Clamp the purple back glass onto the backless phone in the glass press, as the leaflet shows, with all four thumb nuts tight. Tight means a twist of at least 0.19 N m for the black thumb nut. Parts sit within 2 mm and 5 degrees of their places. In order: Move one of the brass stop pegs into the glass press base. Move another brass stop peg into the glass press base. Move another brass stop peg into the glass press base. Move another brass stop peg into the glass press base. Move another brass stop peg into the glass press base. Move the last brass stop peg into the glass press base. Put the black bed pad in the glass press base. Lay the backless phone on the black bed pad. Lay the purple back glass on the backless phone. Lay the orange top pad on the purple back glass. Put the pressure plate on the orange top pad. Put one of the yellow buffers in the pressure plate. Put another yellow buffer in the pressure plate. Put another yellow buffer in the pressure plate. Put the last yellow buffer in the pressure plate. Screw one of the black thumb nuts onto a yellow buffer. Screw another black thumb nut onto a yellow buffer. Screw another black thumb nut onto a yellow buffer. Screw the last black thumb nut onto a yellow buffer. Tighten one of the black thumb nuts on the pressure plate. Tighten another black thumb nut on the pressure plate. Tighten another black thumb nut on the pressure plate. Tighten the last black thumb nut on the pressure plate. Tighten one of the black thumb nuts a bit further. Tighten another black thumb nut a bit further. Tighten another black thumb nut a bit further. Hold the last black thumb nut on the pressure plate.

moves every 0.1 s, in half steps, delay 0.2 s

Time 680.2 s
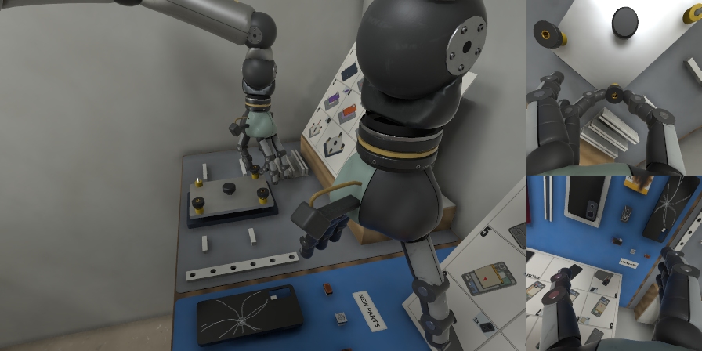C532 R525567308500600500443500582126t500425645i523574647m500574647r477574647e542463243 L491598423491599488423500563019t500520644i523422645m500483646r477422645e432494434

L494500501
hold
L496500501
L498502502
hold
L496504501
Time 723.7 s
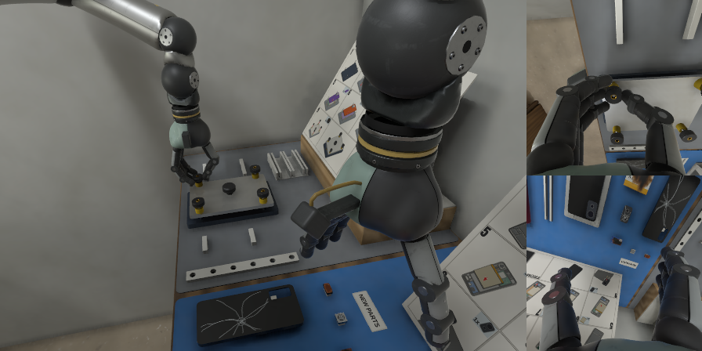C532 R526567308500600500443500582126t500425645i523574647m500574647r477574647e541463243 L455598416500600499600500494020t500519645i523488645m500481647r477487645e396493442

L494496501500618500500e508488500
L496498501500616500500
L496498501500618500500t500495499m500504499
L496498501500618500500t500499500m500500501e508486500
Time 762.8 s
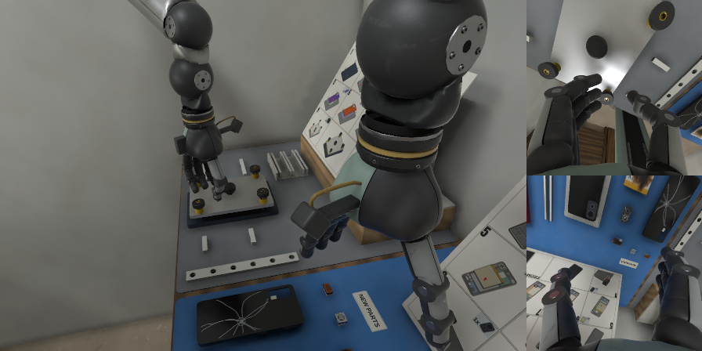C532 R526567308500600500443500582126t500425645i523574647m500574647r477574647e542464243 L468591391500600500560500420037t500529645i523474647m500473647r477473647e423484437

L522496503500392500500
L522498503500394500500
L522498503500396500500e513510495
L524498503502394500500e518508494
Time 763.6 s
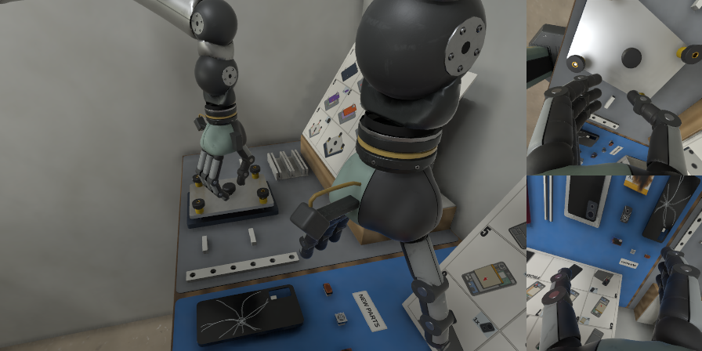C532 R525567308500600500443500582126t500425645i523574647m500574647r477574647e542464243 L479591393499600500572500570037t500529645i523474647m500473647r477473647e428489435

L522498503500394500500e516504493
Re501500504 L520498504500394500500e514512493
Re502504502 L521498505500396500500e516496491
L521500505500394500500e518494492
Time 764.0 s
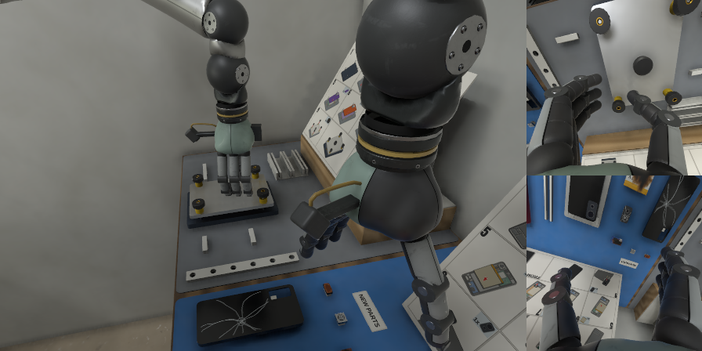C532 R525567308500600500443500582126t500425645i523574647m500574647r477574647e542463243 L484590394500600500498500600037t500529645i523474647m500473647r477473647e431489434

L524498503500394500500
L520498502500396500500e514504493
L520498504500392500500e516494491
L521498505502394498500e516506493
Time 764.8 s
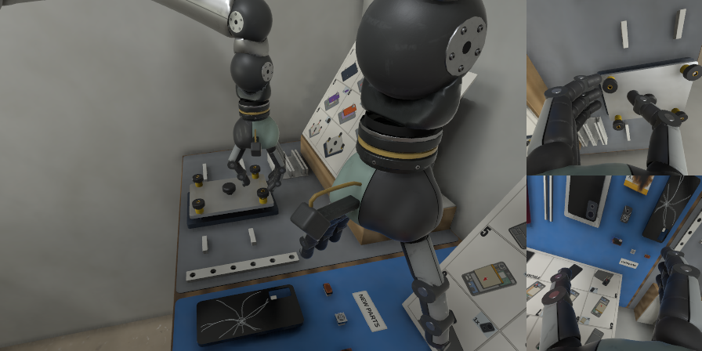C532 R525567308500600500443500582126t500425645i523574647m500574647r477574647e542464243 L495590396500600500400500495037t500529645i523474647m500473647r477473647e437491431

L500500500500488498500
hold
hold
L496514499500484500500
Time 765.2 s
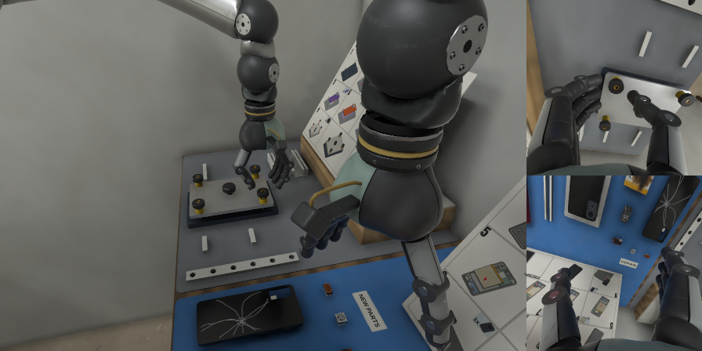C532 R526567308500600500443500582126t500425645i523574647m500574647r477574647e541463243 L496591397500600500406500466037t500529645i523474647m500473647r477473647e438490430

L494528499500466500500t500499500i500501500m500501500r500501500
L494528499498458500500t500497500m500502500r500502500
L498516500500462500500t500499500
L498510500500476500500m500501500
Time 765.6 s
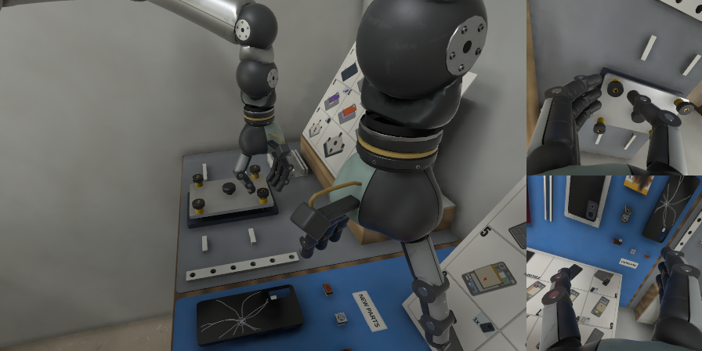C532 R526567308500600500443500582126t500425645i523574647m500574647r477574647e541463243 L496595396500600500411500454037t500529645i523474647m500473647r477473647e438493430

L498506500t500497499i500502499m500503499r500503499
Lt500499500i500501500m500502500r500502500
L496500499500500500500t500496500i500504500m500505500r500505500
L498498500t500493500i500507500r500505500
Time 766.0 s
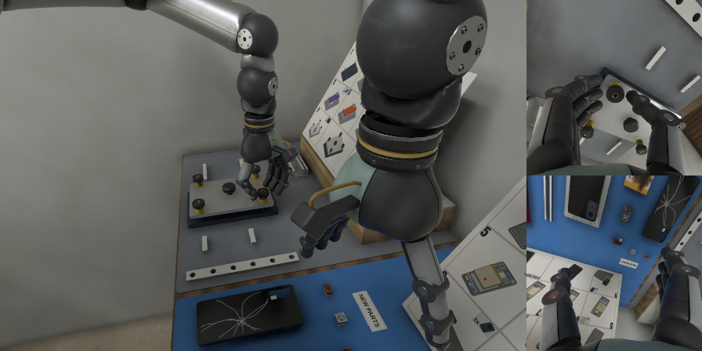C532 R526567308500600500443500582126t500425645i523574647m500574647r477574647e541463243 L496598396500600500421500438034t500527645i523475646m500475647r477475647e438496430

L498498500t500491500i500509500m500505500r500505500
Lt500496500i500504500m500505500r500505500
Lt500501500i500504500m500505500r500504500
Lt500498499i500499500m500501499r500501499
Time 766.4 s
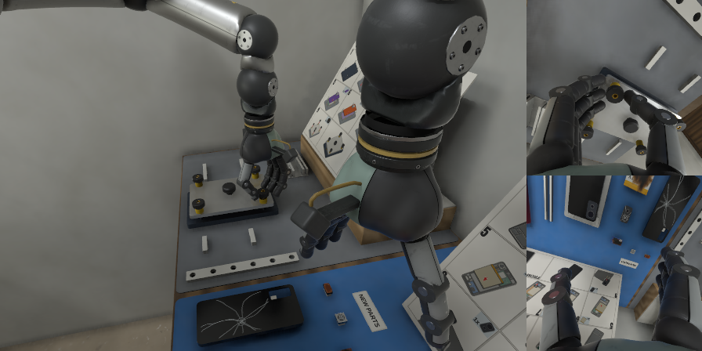C532 R526567308500600500443500582126t500425645i523574647m500574647r477574647e541463243 L496598396500600500421499438024t500522645i523481646m500480647r477481647e438496430

Lt500494498i500501500m500502499r500501499
Lt500489497i500503499m500503499r500502499
L498498500500508500500m500504499
L498498500500550500500m500505498r500503499e509488496
L500498500500594500500t500491497i500502499m500507498r500503499
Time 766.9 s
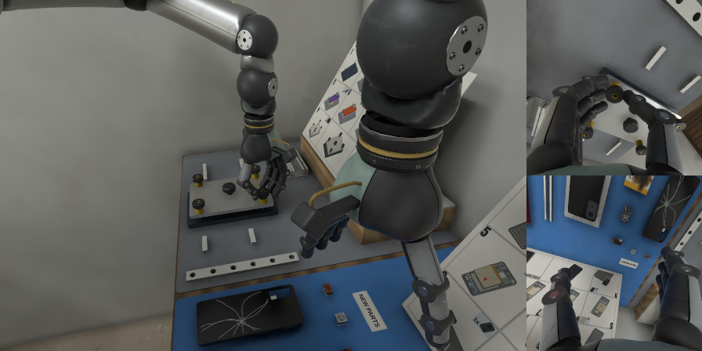C532 R526567308500600500443500582126t500425645i523574647m500574647r477574647e541463243 L496598396500600500421499438021t500521645i523483646m500481647r477484646e438496430

Re502502502 L500498498500612500500e514474493
L500498498500616498500
L500498498500618498500i500501500e515472489
L498498498500620500500
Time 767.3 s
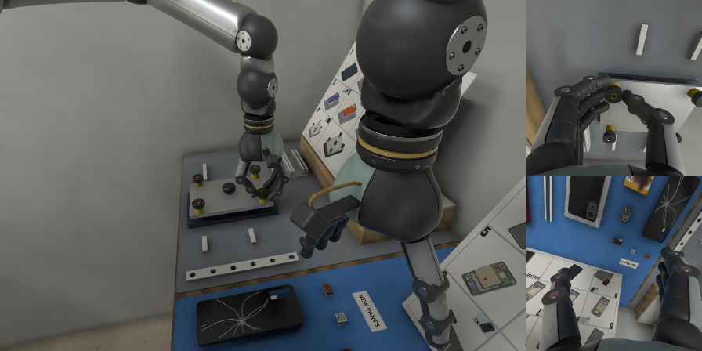C532 R525567308500600500443500582126t500425645i523574647m500574647r477574647e541463243 L495598396499600500400499491020t500519644i523486645m500481647r477487645e440492429

L499498496500620500500m500508498
L499500496500618500500e512474490
L499498496500618500500
L497498495500618502500e515470487
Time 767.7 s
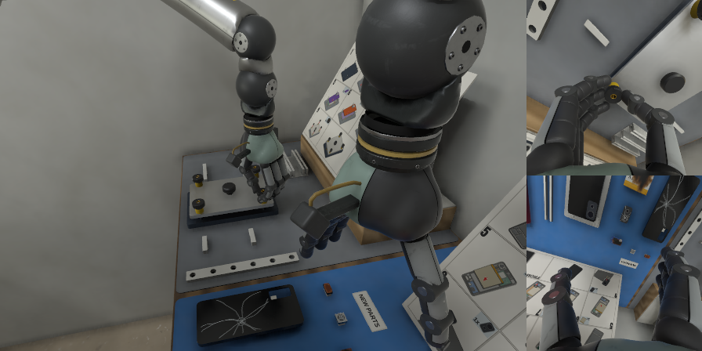C532 R525567308500600500443500582126t500425645i523574647m500574647r477574647e542463243 L496598396500600501431499572020t500519644i523487645m500481647r477487645e442486428

L497500497500618502500
L497500497500620500500e518470482
L495500497500618500500e513480487
L495500497500616500500e505494495
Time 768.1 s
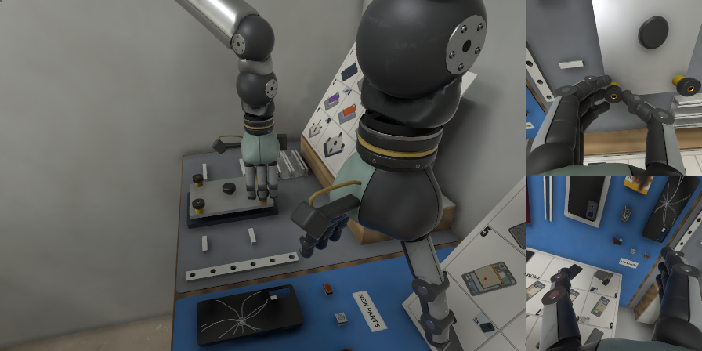C532 R526567308500600500443500582126t500425645i523574647m500574647r477574647e542463243 L496598396500600501512499599020t500519644i523487645m500481647r477487645e444480425

L495500497500614502500
L494500499500614502500e502500498
L494500499500614500500
L494500499500614500500e497504503
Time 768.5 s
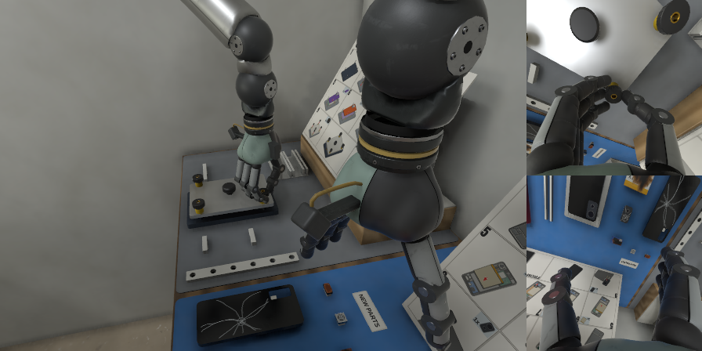C532 R526567308500600500443500582126t500425645i523574647m500574647r477574647e542463243 L496598396500600500584500555020t500519644i523487645m500481647r477487645e446476423

L494498499500612500500e497506503
L494500501500612500500e497504503
L496500501500612500500e502500498
L496500501500612500500e502500498
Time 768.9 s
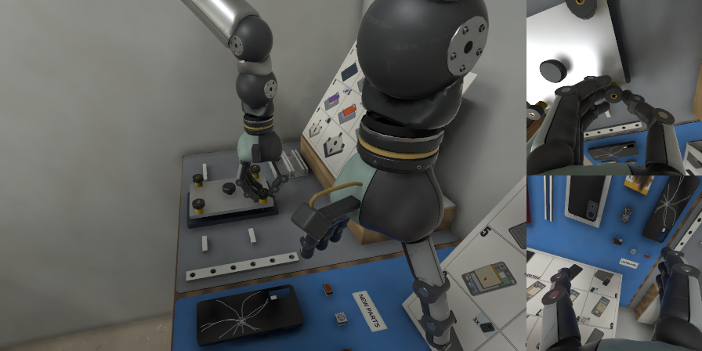C532 R526567308500600500443500582126t500425645i523574647m500574647r477574647e542463243 L496598396500600500596500474020t500519644i523487645m500481647r477487645e446476423

L495500503500612500500e500508502
L497498503500614500500
L498498502500614500500t500496499m500504499
L498500502500614500500t500499500m500500501
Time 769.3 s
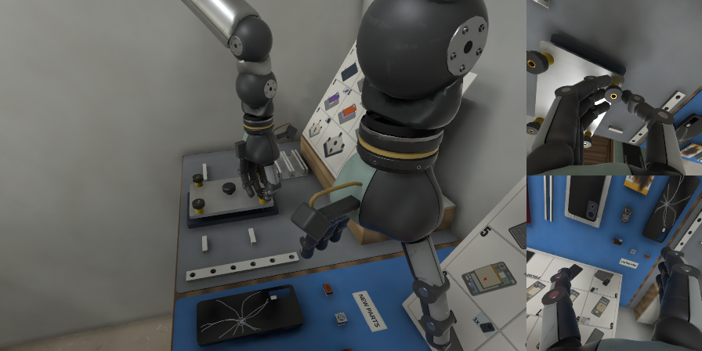C532 R526567308500600500443500582126t500425645i523574647m500574647r477574647e542463243 L495598396500600500544500410020t500519644i523487645m500481647r477487645e446476423

L500500502500564500500t500501500i500499500m500499500r500499500e500508502
L498498502500470498500e475546529
L495500503500404498500t500501499i500498500m500499499r500498500e473558531
L495500503500384500500t500501499i500498500r500498500
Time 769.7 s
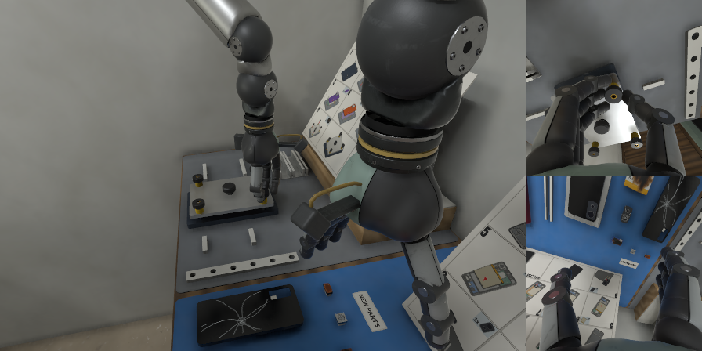C532 R526567308500600500443500582126t500425645i523574647m500574647r477574647e542463243 L496598396499600500474500403022t500520645i523487645m500480648r477487645e447474422

L498498500500382500500t500504499i500494500m500495499r500494500
L500498500500384500500t500505500i500492501m500497500r500492501
L498500500500382500500t500505500r500492501
L496500499500382500500t500503500i500495501
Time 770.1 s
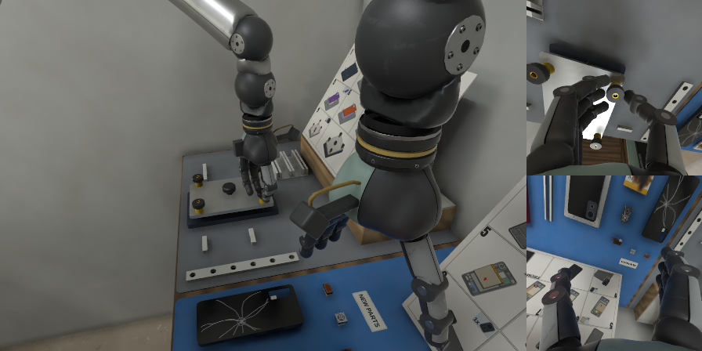C532 R525567308500600500443500582126t500425645i523574647m500574647r477574647e542463243 L495598396500600499550499413027t500523644i523485645m500478647r477485645e442484427

L497498497500382500500t500500501i500497501r500497501
L499498496500382500500r500498501e500526502
L499500496500384500500e502514498
L498500498500384500500t500499500i500499500
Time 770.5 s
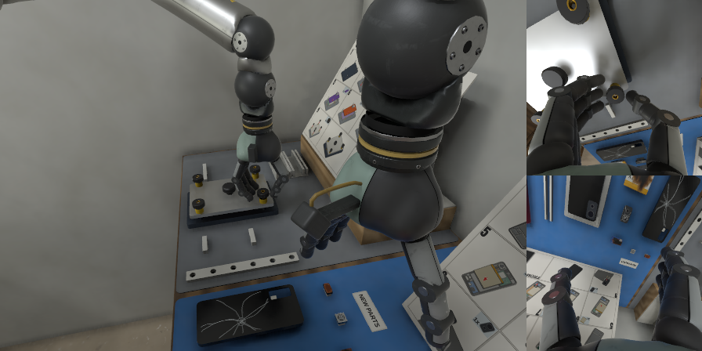C532 R526567308500600500443500582126t500425645i523574647m500574647r477574647e542463243 L495598396500600500599499485033t500527644i523478646m500476647r477477646e439491429

L498498500500382500500e500518500
L498498500500382500500
L500496498500382500500
L498498498500384500500e498520500
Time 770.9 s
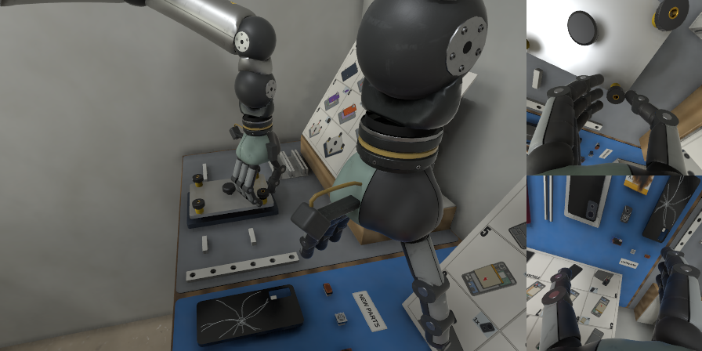C532 R526567308500600500443500582126t500425645i523574647m500574647r477574647e542463243 L495598396500600500582500558032t500526645i523477647m500476647r477476647e438494430

L498500500500382500500e502502498
L500500500500384500500
L500498500500382500500e505504497
L498498500500382500500e502498498
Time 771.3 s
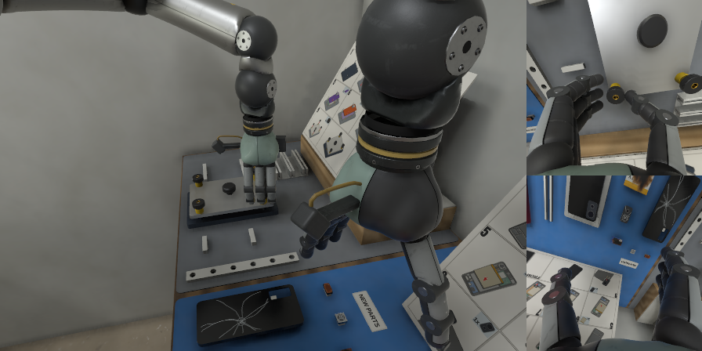C532 R526567308500600500443500582126t500425645i523574647m500574647r477574647e542463243 L495598396500600500496500600032t500526645i523476646m500476647r477476647e438497430

L500498502500382500500e502492498
L498500500500380500500
L498498500500382500500e500496500
L498498502500384500500
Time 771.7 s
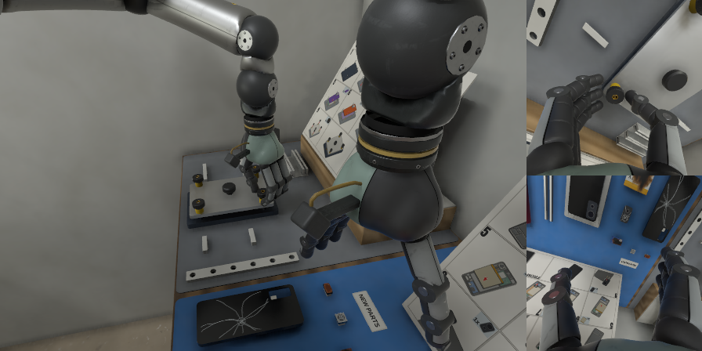C532 R526567308500600500443500582126t500425645i523574647m500574647r477574647e542463243 L496598396500600500420500560032t500526645i523476646m500476647r477476647e438497430

L500496502500384500500t500496500i500503500m500504500r500503500e496512501
L496500501500384500500t500495500i500505500m500505500r500505500
L498498502500408500500t500495500m500505500
L496500499500454500500t500495500i500505500m500506500r500505500
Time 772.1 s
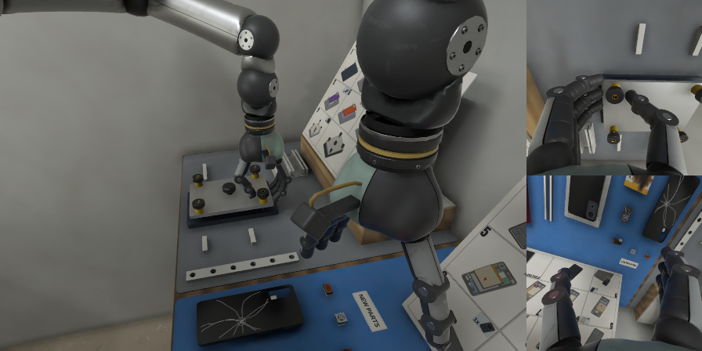C532 R526567308500600500443500582126t500425645i523574647m500574647r477574647e542463243 L496598396499600500403499476031t500525645i523476646m500476647r477477647e438499430

Lt500501500i500505500m500501500r500505500
Lt500498499i500501500m500501499r500501500
Lt500494498i500501499m500503498r500501499
L500498498500528500500t500490497i500501499m500506498r500502499e507490497
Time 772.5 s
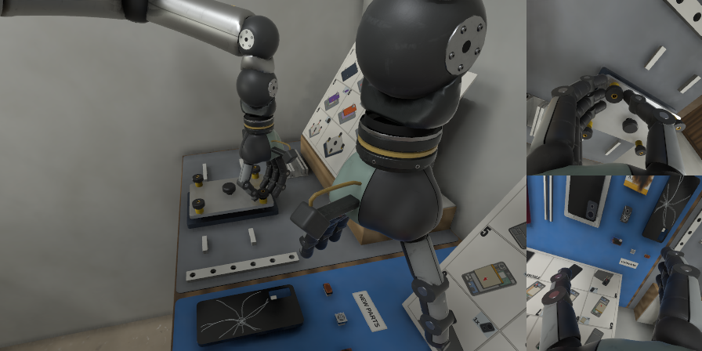C532 R525567308500600500443500582126t500425645i523574647m500574647r477574647e542463243 L495598396499600500422499438023t500522645i523481646m500480647r477482647e436501430

L500498498500574498500t500490497i500502499
L500498498500604498500i500502499m500507498r500503499
L500498498498614500500t500491497i500502499e511474496
L501498496498618500500m500508498
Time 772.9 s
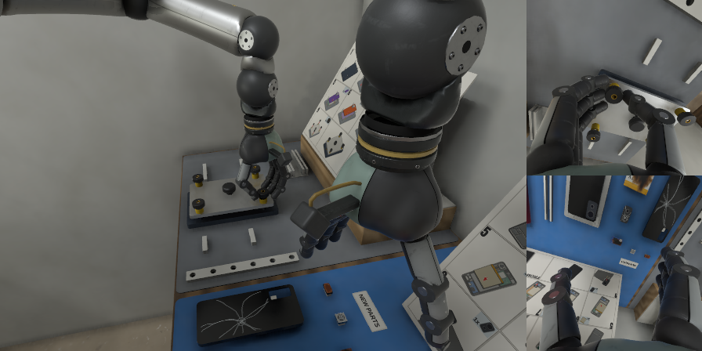C532 R525567308500600500443500582126t500425645i523574647m500574647r477574647e542463243 L496598396500600500408500460022t500520645i523484646m500480647r477484646e437500430

L501498496500618498500
L501498496500616498500i500501500
L501498496500618500500e516474491
L499498496500618500500
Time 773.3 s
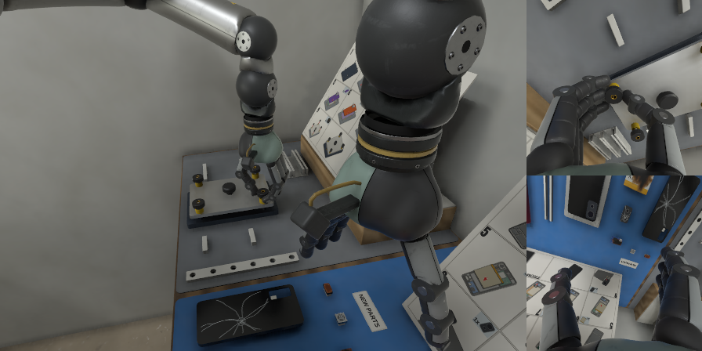C532 R526567308500600500443500582126t500425645i523574647m500574647r477574647e541464243 L496598396500600500410500544021t500520645i523485645m500481647r477486645e438495430

L499498496500618500500m500507498
L499498496500618500500e517472487
L499498496500620500500
L497498495500618500500
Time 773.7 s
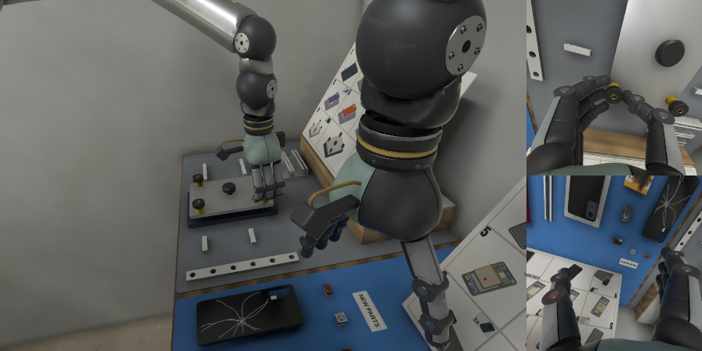C532 R526567308500600500443500582126t500425645i523574647m500574647r477574647e541463243 L496598396500600500475500597021t500520645i523486645m500481647r477486645e440490429

L497498495500618500500
L497498497500618500500e518468484
L497498497500618500500
L497498497500616500500e510484490
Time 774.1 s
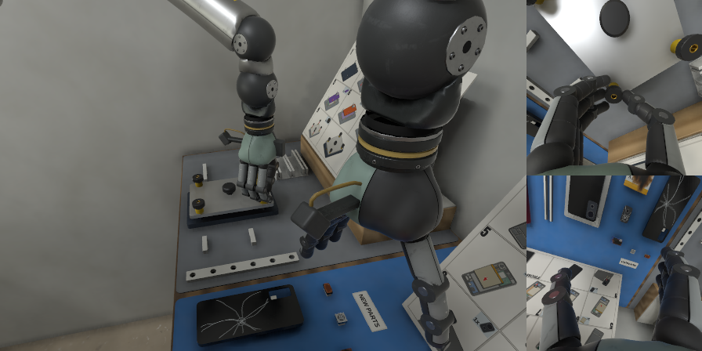C532 R526567308500600500443500582126t500425645i523574647m500574647r477574647e542463243 L496598396500600500559500581021t500520645i523486645m500481647r477486645e443484427

L496498499500616500500e505494495
L496500499500616500500e502500498
L496500499500616500500m500508498e502500498
L496498501500614500500e502504498
